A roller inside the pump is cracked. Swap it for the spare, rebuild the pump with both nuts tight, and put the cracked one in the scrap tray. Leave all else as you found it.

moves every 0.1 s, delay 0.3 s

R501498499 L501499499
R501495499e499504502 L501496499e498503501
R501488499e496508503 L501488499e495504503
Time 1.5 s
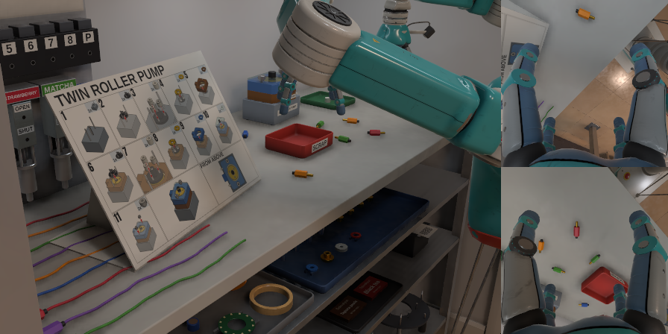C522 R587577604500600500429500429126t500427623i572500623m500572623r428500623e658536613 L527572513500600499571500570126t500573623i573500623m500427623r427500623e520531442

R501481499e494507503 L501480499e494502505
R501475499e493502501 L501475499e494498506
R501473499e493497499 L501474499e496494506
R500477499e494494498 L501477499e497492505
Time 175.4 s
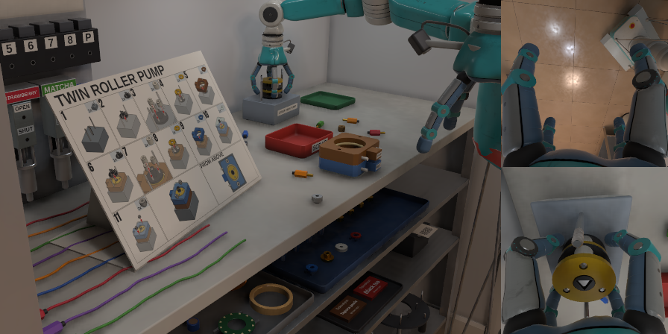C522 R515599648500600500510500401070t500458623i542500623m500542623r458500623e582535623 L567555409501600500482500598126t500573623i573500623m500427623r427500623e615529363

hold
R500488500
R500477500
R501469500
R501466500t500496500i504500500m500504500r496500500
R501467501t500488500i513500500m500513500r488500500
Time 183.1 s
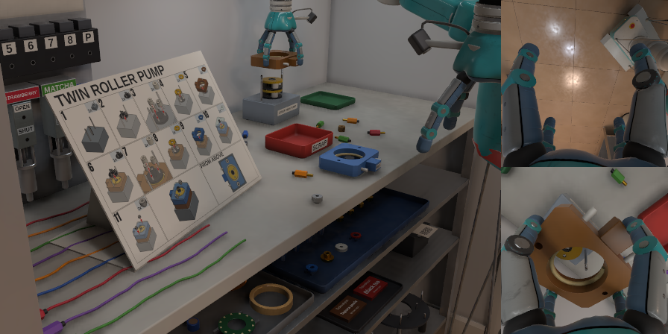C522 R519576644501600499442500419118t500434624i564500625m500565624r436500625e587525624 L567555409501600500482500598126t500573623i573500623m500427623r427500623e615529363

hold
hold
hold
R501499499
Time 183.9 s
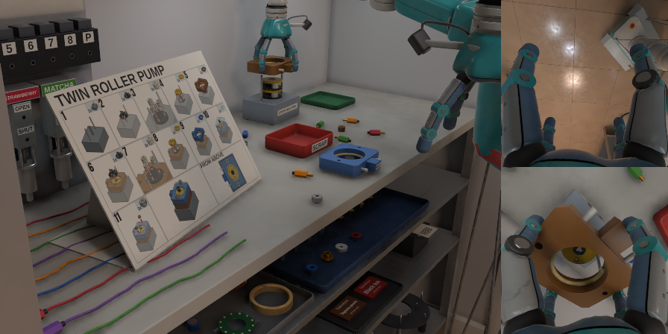C522 R517581646500600500442500419118t500434624i564500625m500565624r436500625e586527624 L567555409501600500482500598126t500573623i573500623m500427623r427500623e615529363

R501502500
R501501500
R501499500
hold
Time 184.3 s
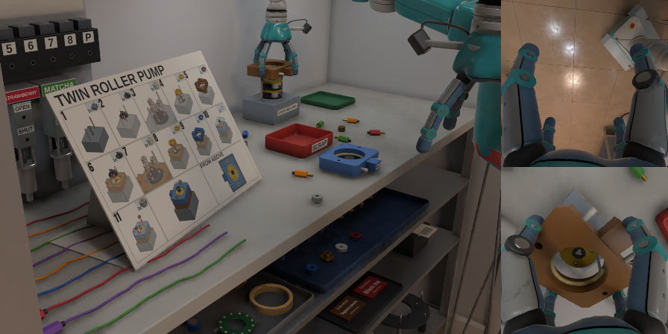C522 R517583646500600500442500419118t500434624i564500625m500565624r436500625e586528624 L567555409501600500482500598126t500573623i573500623m500427623r427500623e615529363

hold
R501507500
R501518500
R501522500
R501522500
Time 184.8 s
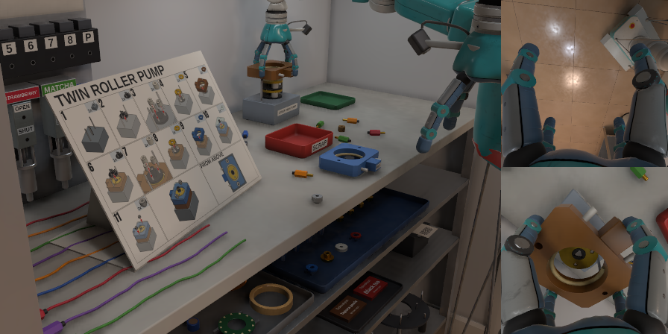C522 R517584646500600500442500419118t500434624i564500625m500565624r436500625e586528624 L567555409501600500482500598126t500573623i573500623m500427623r427500623e615529363

R501521500
R501520500e497504499
R501515500
R501508499
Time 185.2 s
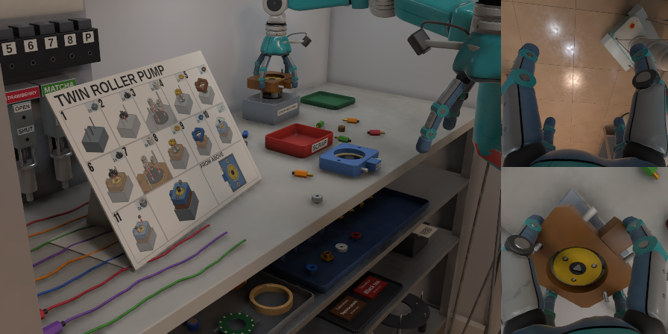C522 R517594646500600500442500419118t500434624i564500625m500565624r436500625e586532625 L567555409501600500482500598126t500573623i573500623m500427623r427500623e615529363

R501502500
hold
Rm500459501r536500501
hold
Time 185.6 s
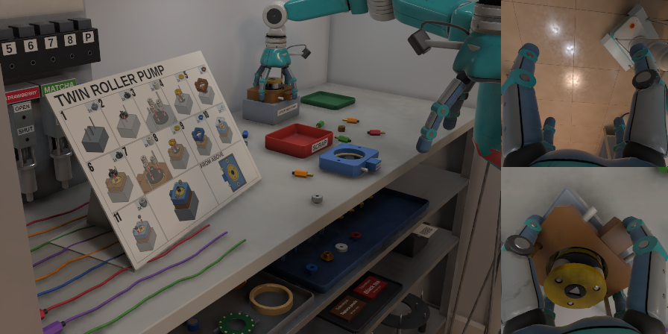C522 R517600646499600500442500419118t500433624i564500625m500565624r436500625e585533625 L567555409501600500482500598126t500573623i573500623m500427623r427500623e615529363

R501502500t500519503i473500502m500469503r527500502
Rt500506502i491500502m500490503r509500502
Rt500499500i501500500m500501500r499500500
Rt500498500i502500500m500502500r498500500
Rt500498500i503500500m500503500r497500500
Rt500497501i502500501r498500501
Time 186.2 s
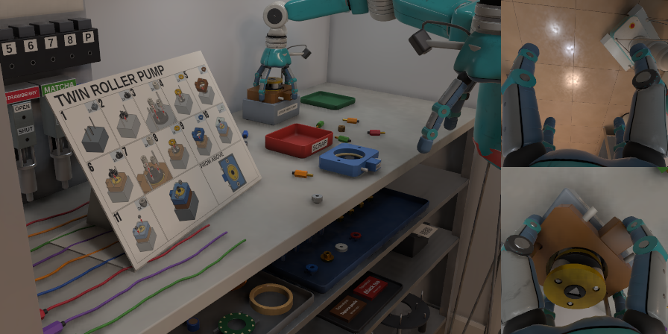C522 R517600646500600500441499419121t500432624i565500624m500567624r435500624e585533625 L567555409501600500482500598126t500573623i573500623m500427623r427500623e615529363

Rt500498501
Rm500500501r500500501
hold
Rt500502500m500499501
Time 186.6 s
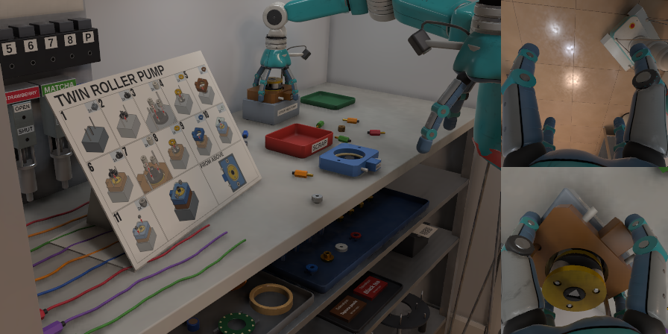C522 R517600646500600500442500419126t500427623i569500625m500571624r431500624e585533625 L567555409501600500482500598126t500573623i573500623m500427623r427500623e615529363

Rm500498501
Rt500502500r502500501
Rt500502500m500497501
R501497500r503500501
R501489500m500497501
R500478501m500497501
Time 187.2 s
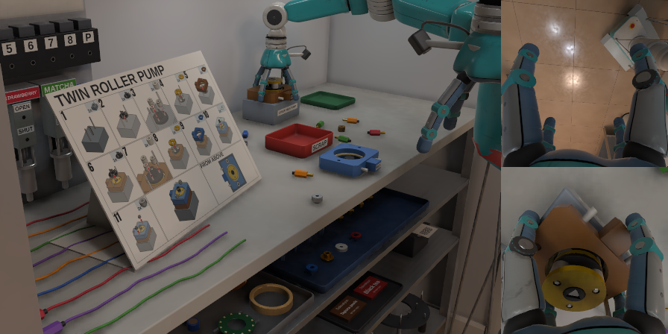C522 R517600646500600500442500419126t500428623i569500625m500572624r430500625e585533625 L567555409501600500482500598126t500573623i573500623m500427623r427500623e615529363

R500469501t500498500i501500500m500499500r501500500
R500465500i502500499m500502499r497500499
R501464500i503500499m500503499r496500498
R502466498i503500499m500503499r496500498
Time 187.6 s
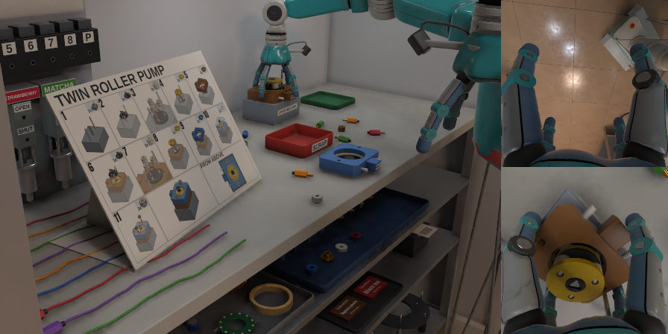C522 R517594646500600500442500419126t500429623i568500625m500569625r432500625e586531624 L567555409501600500482500598126t500573623i573500623m500427623r427500623e615529363

R504473492i502500499m500502499r497500499
R507481484i501500499r498500499
R513489472i501500499
R518495461m500501500
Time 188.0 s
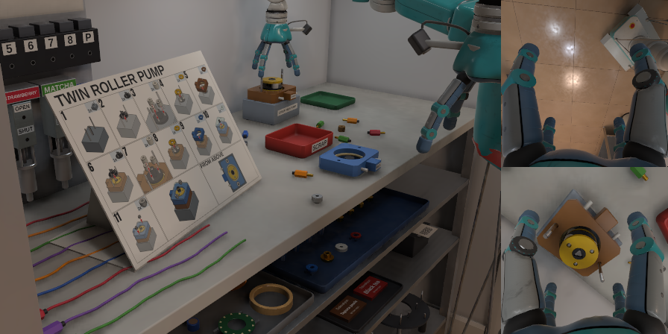C522 R518580646500600500442500419126t500427623i572500624m500571624r429500624e587526624 L567555409501600500482500598126t500573623i573500623m500427623r427500623e615529363

R520500455
R521504453
R521507452e515494505
R521508453e510496503
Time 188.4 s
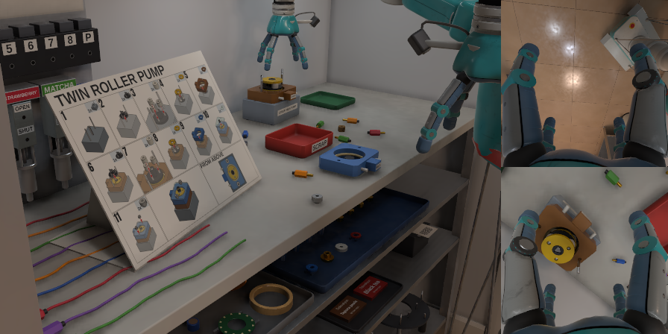C522 R524577632500600501442500419126t500427623i572500623m500573623r428500623e597523629 L567555409501600500482500598126t500573623i573500623m500427623r427500623e615529363

R521508453e506499502
R521510454
R520511454
R520512453
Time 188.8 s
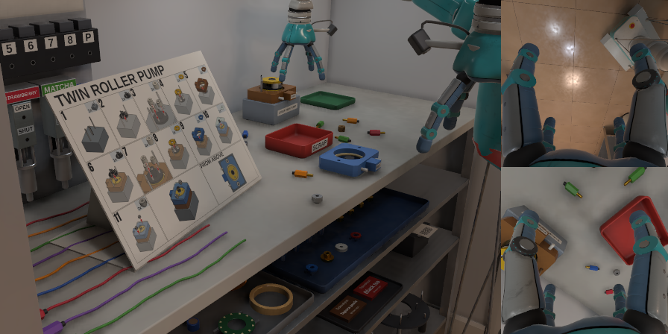C522 R533580611500600501442501419126t500427623i573500623m500573623r428500623e602522631 L567555409501600500482500598126t500573623i573500623m500427623r427500623e615529363

R521513454
R520513454
R520514454499500500500
R520516455
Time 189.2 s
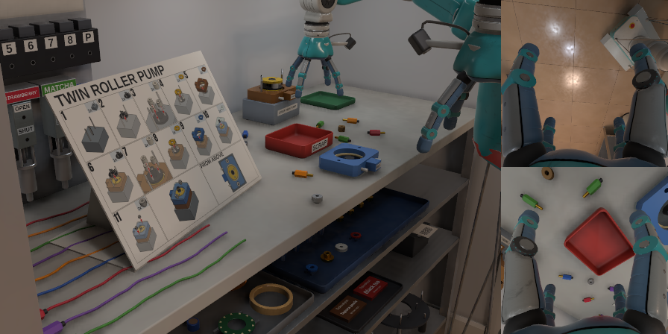C522 R541586591500600501442501419126t500427623i573500623m500573623r428500623e600522630 L567555409501600500482500598126t500573623i573500623m500427623r427500623e615529363

R520517456e476497485
R520518456
R518519459
R517522463
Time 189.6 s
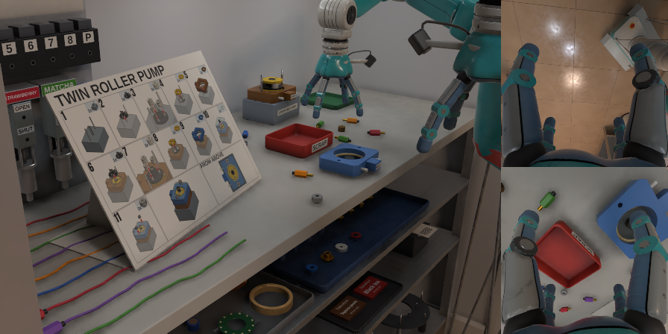C522 R550593571500600500442500419126t500427623i573500623m500573623r428500623e591521625 L567555409501600500482500598126t500573623i573500623m500427623r427500623e615529363

R512520474
R507516486
R504508494
hold
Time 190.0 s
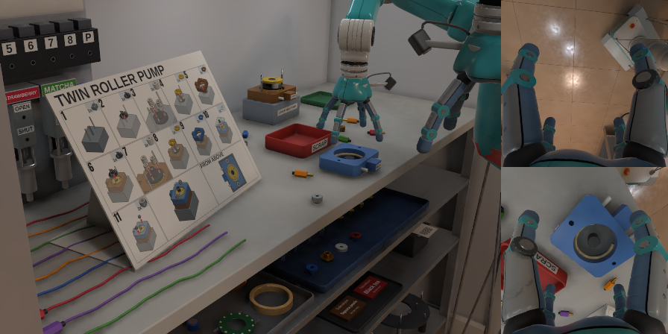C522 R557602554500600501442500419126t500427623i573500623m500573623r428500623e579523616 L567555409501600500482500598126t500573623i573500623m500427623r427500623e615529363

hold
hold
R500501500
R500504499
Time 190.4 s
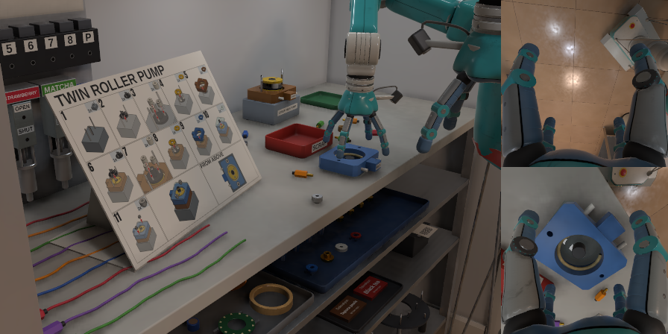C522 R558605551500600500442500419126t500427623i573500623m500573623r428500623e577524615 L567555409501600500482500598126t500573623i573500623m500427623r427500623e615529363

R500512499
R500518500e494506497
R501516501
R501510500
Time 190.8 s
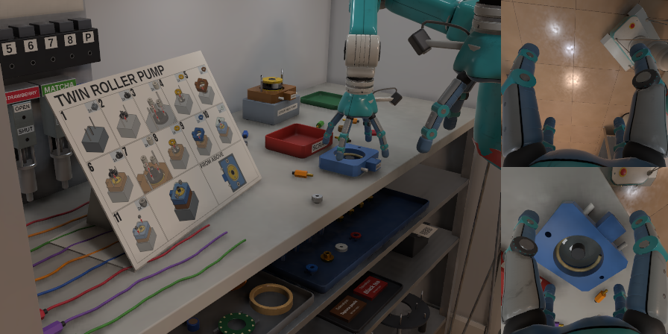C522 R558608551500600500442500419126t500427623i573500623m500573623r428500623e576526614 L567555409501600500482500598126t500573623i573500623m500427623r427500623e615529363

R501505500
hold
hold
Rt500504500i496500500m500496500r504500500
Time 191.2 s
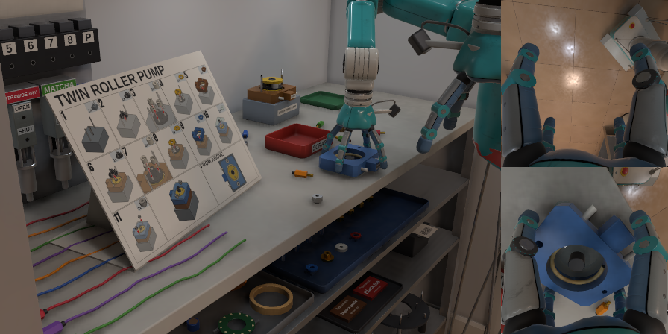C522 R558614551500600500442500419126t500427623i573500623m500573623r428500623e574528613 L567555409501600500482500598126t500573623i573500623m500427623r427500623e615529363

Rt500512500i488500500m500488500r512500500
Ri488500500r512500500
Rt500504500i498500500m500497500r502500500
Rt500507503i488500504m500486504r511500504
Rt500518504i472500504m500470505r527500504
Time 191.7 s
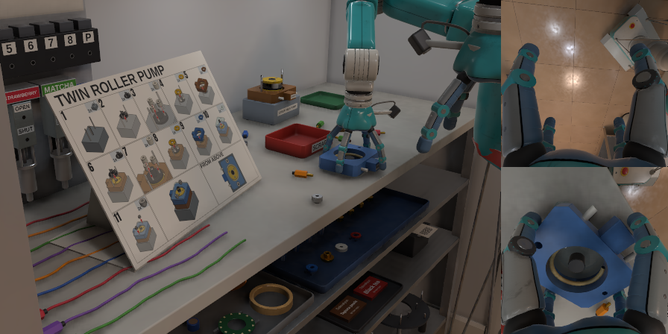C522 R558614551500600500442500419121t500433623i566500623m500567623r435500623e574528613 L567555409501600500482500598126t500573623i573500623m500427623r427500623e615529363

R501498500t500526504i461500502m500459503r538500502
hold
Rt500526503
Rr537500500
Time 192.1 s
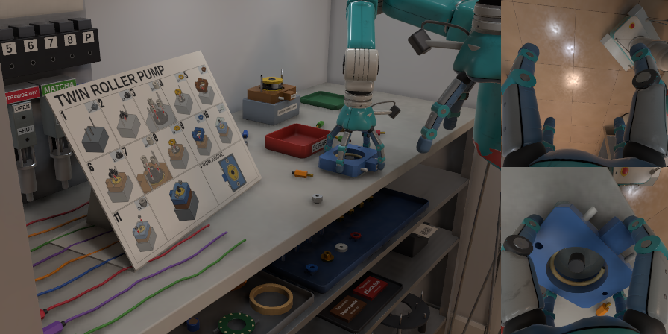C522 R558614551500600500442500419119t500433624i564500624m500566624r436500624e574528613 L567555409501600500482500598126t500573623i573500623m500427623r427500623e615529363

hold
R501498500
R501492500
R501484500
R500476501
R498471505
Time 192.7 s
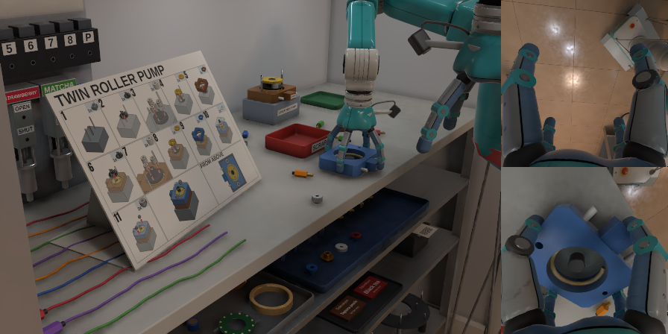C522 R558613551500600500441500419119t500434624i564500625m500566624r437500625e574527613 L567555409501600500482500598126t500573623i573500623m500427623r427500623e615529363

R494469516
R489471528
R485473537
R483476542
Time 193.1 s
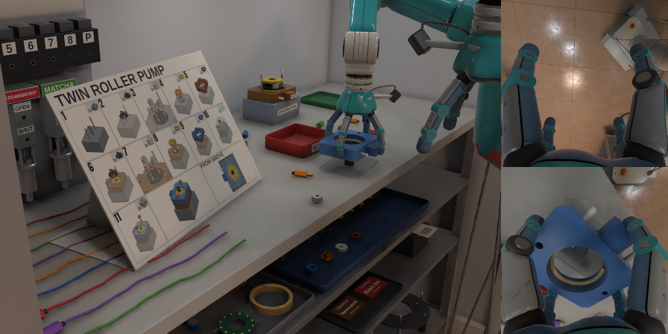C522 R557602554500600500442500419119t500434624i564500625m500566624r437500625e580523617 L567555409501600500482500598126t500573623i573500623m500427623r427500623e615529363

R482478544
R482480544
R482481544
R481481545
